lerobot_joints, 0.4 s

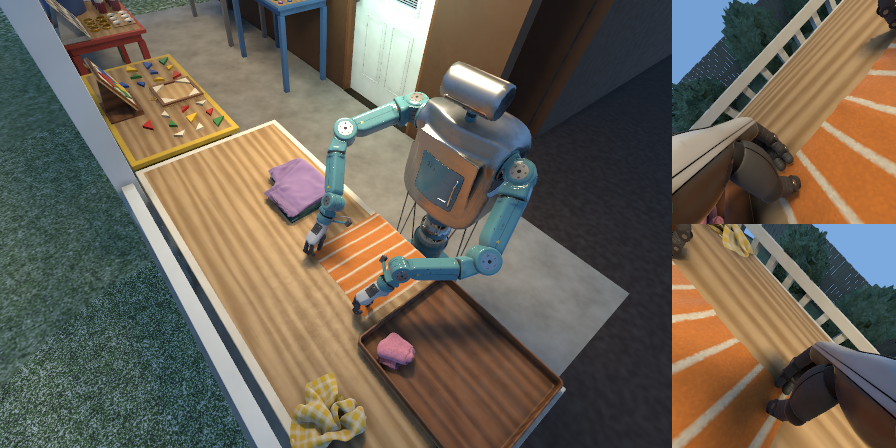R joints 88 22 -117 71 49 -37 72, 625 -135 816, 1 0 -100, 99 15 1, 19, tips 15 29 125, 21 63 126, 4 63 125. L joints 54 24 -54 72 29 -56 32, 627 166 815, 2 0 -100, -99 15 -2, 18, tips 15 -30 124, 21 -63 125, 4 -63 125. Torso joints 312. Base. Camera 1086 535 1970, -41 -49 -77, -80 60 4
{"right_j1.pos": 87.9, "right_j2.pos": 22.2, "right_j3.pos": -116.6, "right_j4.pos": 70.9, "right_j5.pos": 49.0, "right_j6.pos": -37.2, "right_j7.pos": 71.5, "right_grip.pos": 20, "right_thumb_x.pos": 15.4, "right_thumb_y.pos": 29.1, "right_thumb_z.pos": 124.7, "right_index_x.pos": 20.9, "right_index_y.pos": 63.1, "right_index_z.pos": 125.5, "right_middle_x.pos": 4.0, "right_middle_y.pos": 63.5, "right_middle_z.pos": 125.3, "left_j1.pos": 53.5, "left_j2.pos": 23.7, "left_j3.pos": -53.6, "left_j4.pos": 71.8, "left_j5.pos": 29.3, "left_j6.pos": -56.4, "left_j7.pos": 32.0, "left_grip.pos": 19, "left_thumb_x.pos": 14.8, "left_thumb_y.pos": -29.9, "left_thumb_z.pos": 124.0, "left_index_x.pos": 21.0, "left_index_y.pos": -63.3, "left_index_z.pos": 125.1, "left_middle_x.pos": 4.1, "left_middle_y.pos": -63.3, "left_middle_z.pos": 125.3, "t1.pos": 311.6, "forward.pos": 0.0, "left.pos": 0.0, "turn_left.pos": 0.0}

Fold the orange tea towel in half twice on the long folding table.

{"right_j1.pos": 86.9, "right_j2.pos": 19.1, "right_j3.pos": -116.3, "right_j4.pos": 60.7, "right_j5.pos": 57.2, "right_j6.pos": -33.1, "right_j7.pos": 61.9, "right_grip.pos": 18, "right_thumb_x.pos": 15.0, "right_thumb_y.pos": 30.5, "right_thumb_z.pos": 124.5, "right_index_x.pos": 21.4, "right_index_y.pos": 63.2, "right_index_z.pos": 125.5, "right_middle_x.pos": 4.0, "right_middle_y.pos": 63.0, "right_middle_z.pos": 125.3, "left_j1.pos": 57.6, "left_j2.pos": 18.3, "left_j3.pos": -53.6, "left_j4.pos": 60.2, "left_j5.pos": 31.0, "left_j6.pos": -52.5, "left_j7.pos": 27.7, "left_grip.pos": 18, "left_thumb_x.pos": 15.8, "left_thumb_y.pos": -31.1, "left_thumb_z.pos": 124.0, "left_index_x.pos": 21.2, "left_index_y.pos": -63.1, "left_index_z.pos": 124.7, "left_middle_x.pos": 4.1, "left_middle_y.pos": -63.4, "left_middle_z.pos": 125.4, "t1.pos": 311.4, "forward.pos": -0.2, "left.pos": 0.0, "turn_left.pos": 0.0}
